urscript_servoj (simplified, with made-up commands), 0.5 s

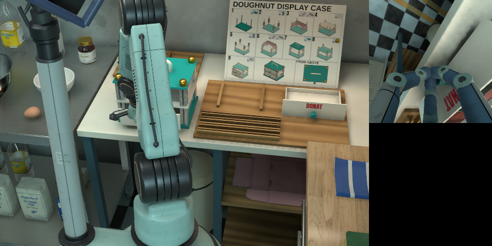R joints -24 22 126 -50 14 73, 413 157 40, 30 -1 -95, 95 -3 30, 0, tips 0 -7 147, 6 3 147, -6 3 147. Torso joints 280. Base. Camera -861 -224 1088, 77 15 -61, 17 -98 -3
servoj([-0.4204, 0.3814, 2.1997, -0.8750, 0.2402, 1.2760])
rq_move(255)
set_thumb([0.000, -0.007, 0.147])
set_index([0.006, 0.003, 0.147])
set_middle([-0.006, 0.003, 0.147])
set_torso([0.280])
set_base([0.000, 0.000, 0.0000])

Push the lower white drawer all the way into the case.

servoj([-0.4079, 0.3970, 2.1643, -0.8108, 0.2483, 1.1996])
set_thumb([0.000, 0.004, 0.142])
set_index([-0.007, -0.004, 0.139])
set_middle([0.009, -0.004, 0.139])
